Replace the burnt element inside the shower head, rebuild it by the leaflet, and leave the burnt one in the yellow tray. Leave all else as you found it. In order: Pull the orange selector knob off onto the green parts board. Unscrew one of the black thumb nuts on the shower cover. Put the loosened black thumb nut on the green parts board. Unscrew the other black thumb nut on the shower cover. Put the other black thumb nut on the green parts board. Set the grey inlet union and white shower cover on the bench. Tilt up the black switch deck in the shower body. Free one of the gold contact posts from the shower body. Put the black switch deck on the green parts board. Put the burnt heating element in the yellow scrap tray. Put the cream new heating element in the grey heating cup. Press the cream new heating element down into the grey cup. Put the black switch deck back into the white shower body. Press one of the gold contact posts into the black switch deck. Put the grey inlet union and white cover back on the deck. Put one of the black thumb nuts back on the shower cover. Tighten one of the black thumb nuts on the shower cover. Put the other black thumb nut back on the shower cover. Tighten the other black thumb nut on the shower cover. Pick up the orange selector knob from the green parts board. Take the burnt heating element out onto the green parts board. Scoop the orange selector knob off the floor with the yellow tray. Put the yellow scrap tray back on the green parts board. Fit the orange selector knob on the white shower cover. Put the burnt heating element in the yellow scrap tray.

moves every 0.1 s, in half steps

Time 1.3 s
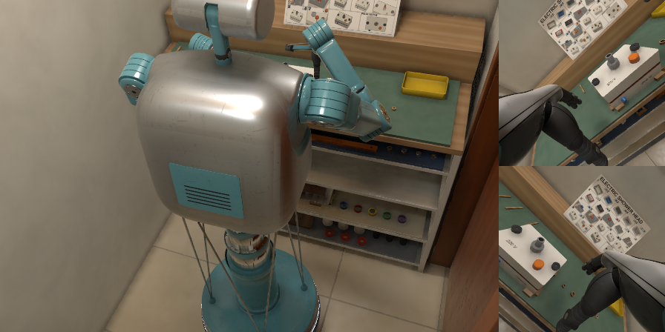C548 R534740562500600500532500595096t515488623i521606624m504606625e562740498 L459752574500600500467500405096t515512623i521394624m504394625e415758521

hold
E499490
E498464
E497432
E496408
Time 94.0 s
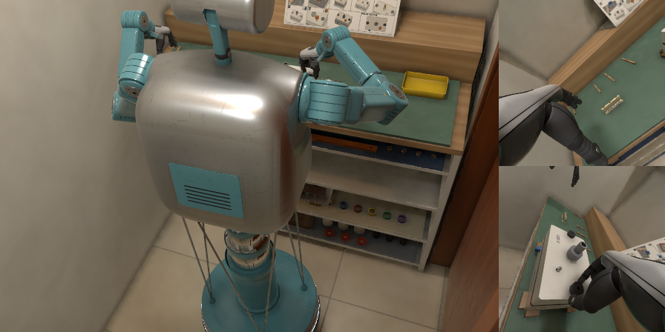C548 R526764585499600500442499582015t515526625i516568625m506544564e572728502 L401750616500600500467500405096t515512623i521394624m504394625e380742536

Rt500505500i499503501m500499511
Rt500505500
Rt500502500i500499500
Rt500505498i500494499m500501500
Rt501509497i501490498m500500497
Rt501510497i501490498
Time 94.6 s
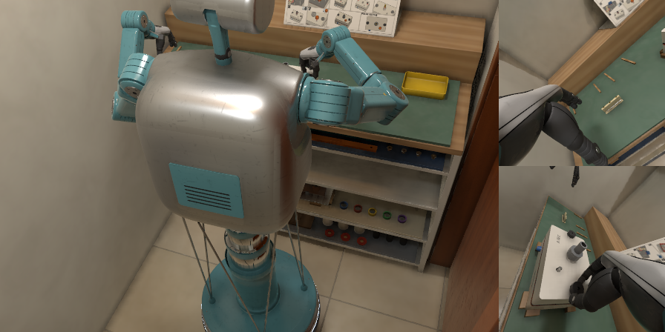C548 R527764585499600500442499582011t515529624i515568625m506544572e572728502 L401749615500600500467500405096t515512623i521394624m504394625e380742536

Rt501511497i501491498m500500497
Rm500500497
Rm500500497
Rm500500497
Rm500500497
hold
Rm500500497
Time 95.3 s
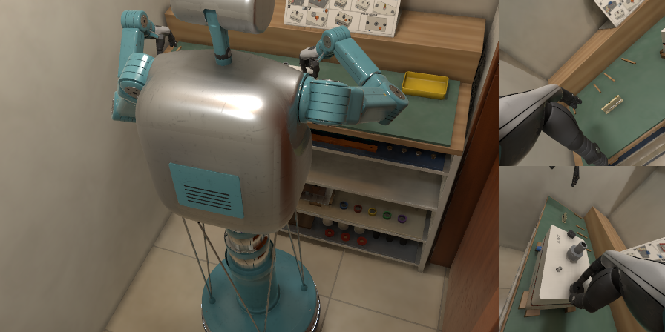C548 R527764585499600500442499582011t515529624i515567625m506544566e572728502 L401749615500600500467500405096t515512623i521394624m504394625e380742536

hold
hold
Rm500501498
R500500500
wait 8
R500500500500490500500
R500500500500468500500
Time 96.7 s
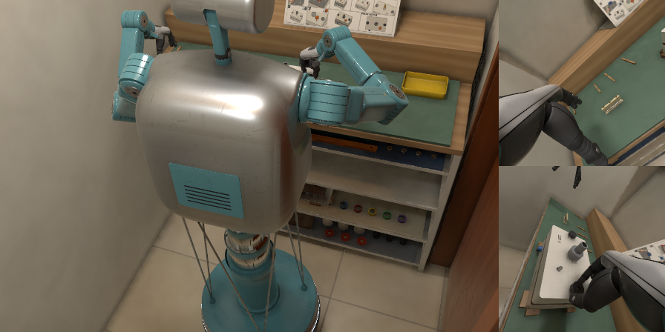C548 R527764585499600500438499579011t516530624i515567625m506545563e572728502 L401749615500600500467500405096t515512623i521394624m504394625e380742536

R500500500500450500500
R501500502500442500500
R501500502500440500500
R498500501500440500500
R500500500499440498500
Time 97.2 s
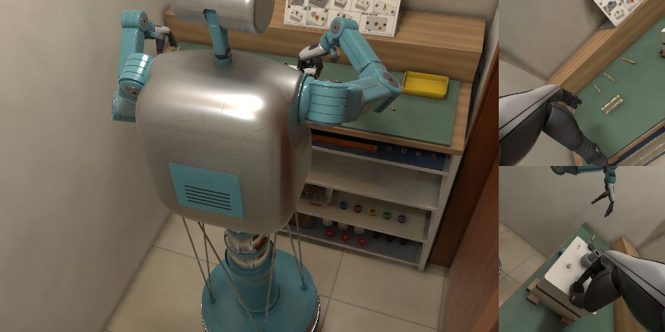C548 R527764585499600499407499538011t516530624i515567625m506545563e569723509 L401749615500600500467500405096t515512623i521394624m504394625e380742536

R500500500501444497500
R498500501502450499500
R498500501500454500500
R498500501500454500500
R498500501499464498500
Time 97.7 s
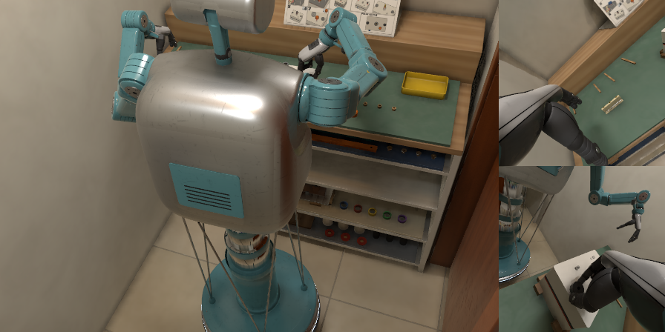C548 R527764585499600500400499495011t516530624i515567625m506545563e560716519 L401750616500600500467500405096t515512623i521394624m504394625e380742536

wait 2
R500500500500500500500
hold
R500498500
hold
R500498500
hold
R500496500
hold
R500500500t499510498
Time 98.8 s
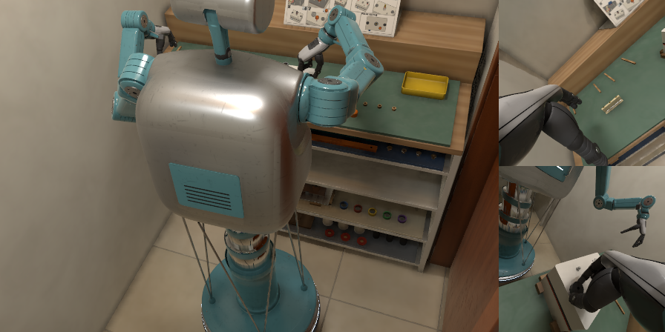C548 R527764585499600499400499491011t516530624i515567625m506545563e558715521 L401750616500600500467500405096t515512623i521394624m504394625e380742536

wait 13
R500500500
hold
hold
Rt501506499i501495499
Rt500501500i500499500
Rt500499500i500501500
Rt500499500i500501500
Rt500498500i500502500
Ri500501500
hold
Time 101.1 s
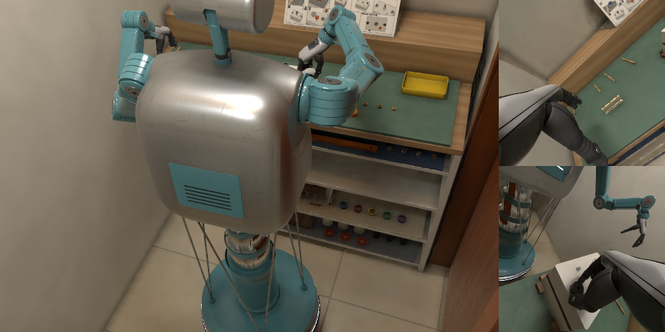C548 R527764585499600499400499491015t515527625i515570625m506545563e558715521 L401750616500600500467500405096t515512623i521394624m504394625e380742536

Rt500497500m500499503
Ri500499500m500500506
Rm500498507
Rm500499507
Rm500500502
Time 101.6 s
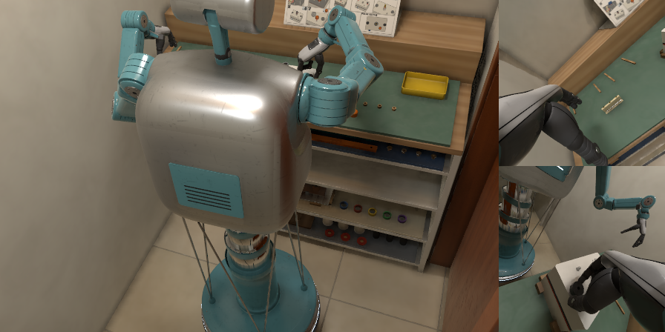C548 R527764585499600499400499491016t515524625i515570625m506543571e558715522 L401750616500600500467500405096t515512623i521394624m504394625e380742536

Rm500500502
Rm500501502
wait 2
R500500500500506500500
R500500500500524500500
R500500500500538500500m500500501
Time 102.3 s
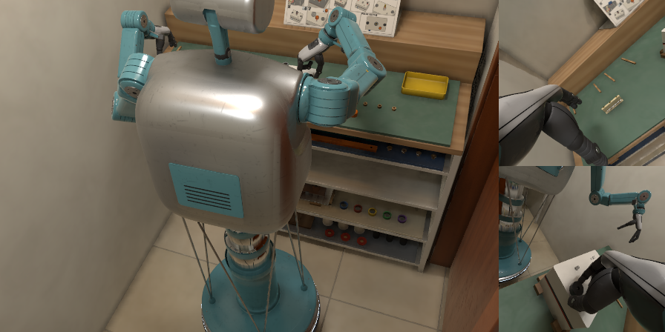C548 R527764585499600499400500502017t515524625i515569625m506544573e559716520 L401750616500600500467500405096t515512623i521394624m504394625e380742536

R499500498500544500500
R499500498500546500500
R500500500501550502500
R500500500501554502500
R500500500498556501500
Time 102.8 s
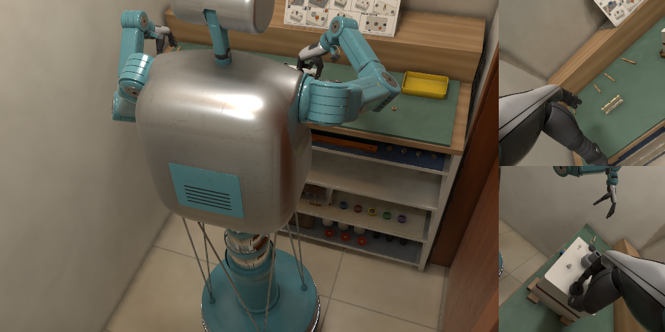C548 R527764585499600499411499545017t515524625i515569625m506543574e568723510 L401749615500600500467500405096t515512623i521394624m504394625e380742536

R498500501498560501500
R498500501500562500500
R499500498501564502500
R499500498501564502500
R499502498500562500500
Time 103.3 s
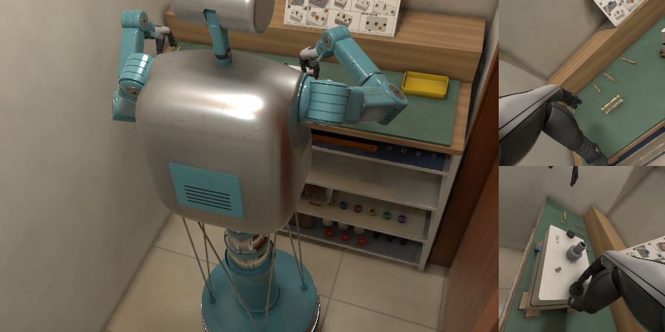C548 R526764585498600500448499585017t515524625i515569625m506543574e572728502 L401749615500600500467500405096t515512623i521394624m504394625e380742536

R498500501500560500500
R498500501500562500500
R500500500500564500500
R500500500500564500500
R498500501500564500500
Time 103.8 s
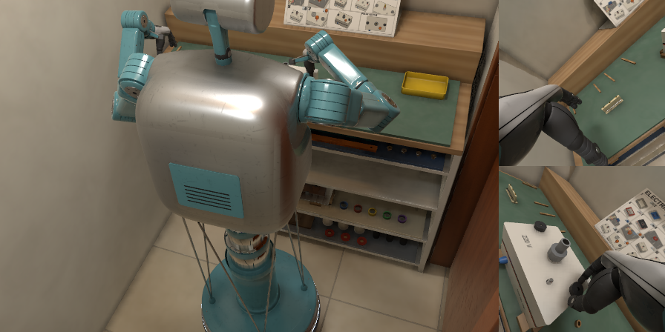C548 R526764585498600501501499600017t515524625i515569625m506543574e567734501 L401749615500600500467500405096t515512623i521394624m504394625e380742536

R498500501500566500500
R499500498500566500500
R500500500500554500500
R500502500500528500500
R500502500
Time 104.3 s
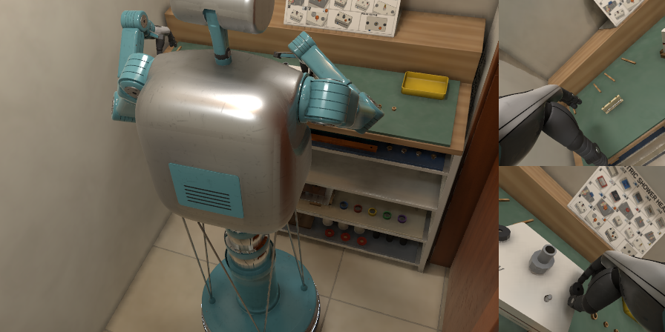C548 R526764585498600502542499591017t515524625i515569625m506543574e557738504 L401750616500600500467500405096t515512623i521394624m504394625e380742536

hold
hold
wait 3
Rt500506500i500495500
hold
Rt500506500i500495500
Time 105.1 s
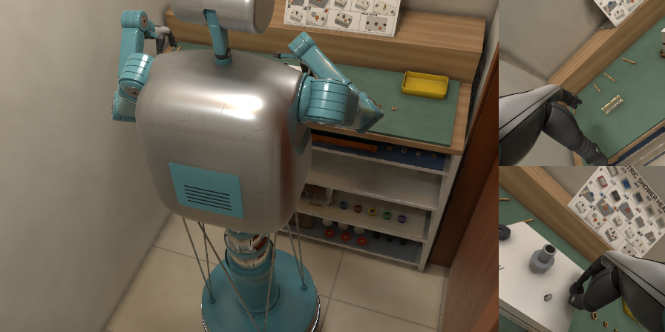C548 R526764585498600502542499591012t515528625i515567626m506543574e557738504 L401749615500600500467500405096t515512623i521394624m504394625e380742536

Rt500503499i500498499
R500500500t500506498i501494498m500500499
Rt500510497i501490497m500500497
Rt501511497i502489498
Rm500500497
Rm500500497
Ri501490497m500500497
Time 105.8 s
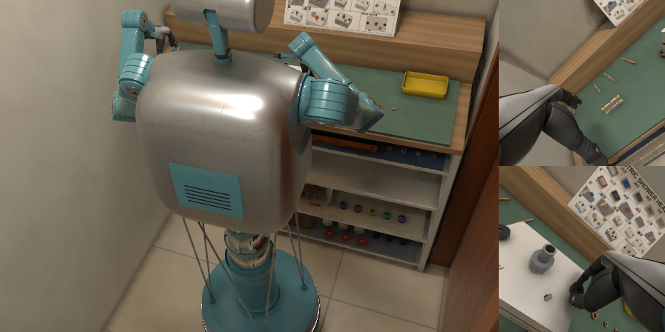C548 R526764585498600502542499591011t516528624i516566626m507544569e557738504 L401749615500600500467500405096t515512623i521394624m504394625e380742536

Rm500500497
hold
Rm500500497
hold
hold
Rm500501498
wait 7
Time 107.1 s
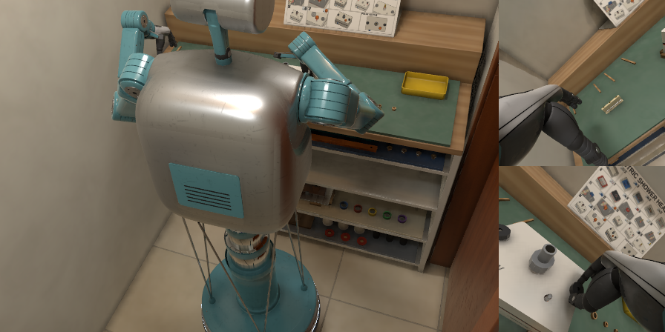C548 R526764585498600502542499591012t516528624i515566625m507545564e557738504 L401749616500600500467500405096t515512623i521394624m504394625e380742536

R500500500500486500500
R500500500500458500500
R500500500500434500500
R500500500500426500500
R500498500500432500500
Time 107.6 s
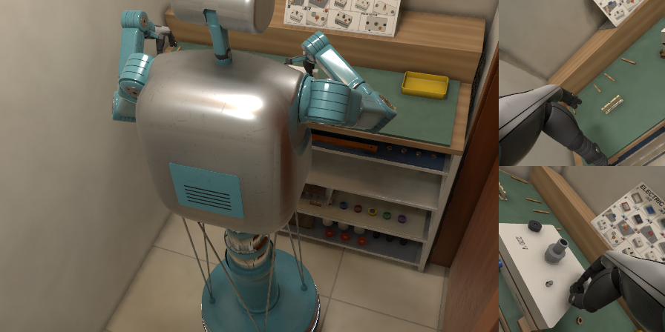C548 R526764585498600501497499600012t516529624i515566625m507545564e565735501 L401749615500600500467500405096t515512623i521394624m504394625e380742536

R500498500500438500500
R500500500500440500500
R500500500500440500500
R500500500500442500500
R500500500500444500500
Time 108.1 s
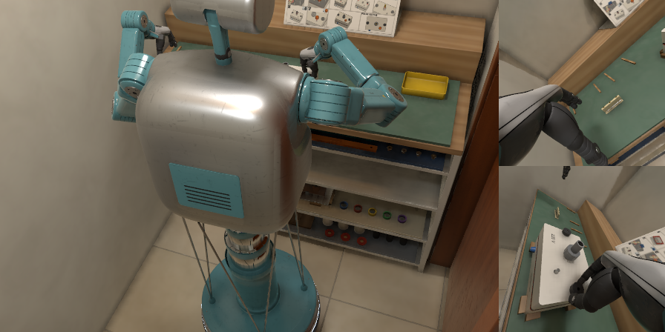C548 R526764585499600500447500585012t516528624i515566625m507545564e571730501 L401749615500600500467500405096t515512623i521394624m504394625e380742536

R500500500500444500500
R500500500500444500500
R500500500500440500500
R500500500500438500500
R500498500500436500500
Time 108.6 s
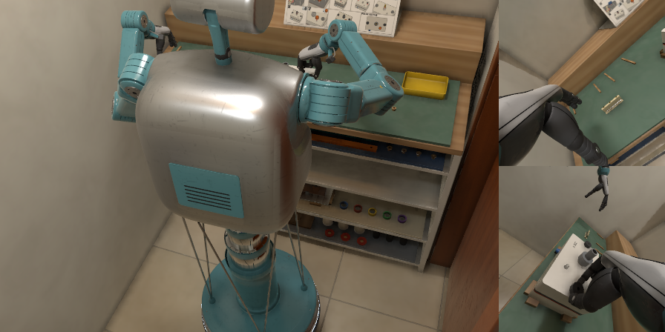C548 R526764585499600499412499547012t516529624i515566625m507545564e569724508 L401750616500600500467500405096t515512623i521394624m504394625e380742536

R500498500500440500500
R500500500500446500500
R500500500500452500500
R500500500500452500500
R500500500502452499500
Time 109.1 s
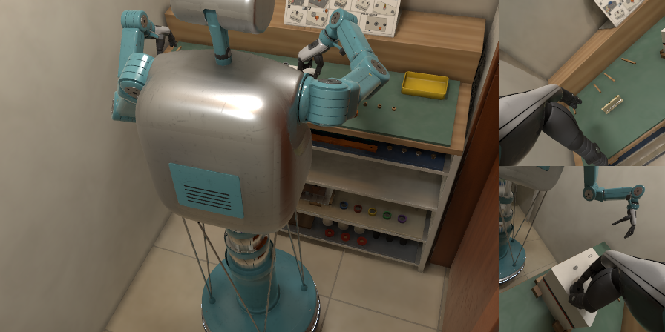C548 R526764585499600499400499502012t516529624i515566625m507545564e561718518 L401749616500600500467500405096t515512623i521394624m504394625e380742536

R500498500501466497500
hold
R499500498
R499500498500500500500t499510497m500500499
hold
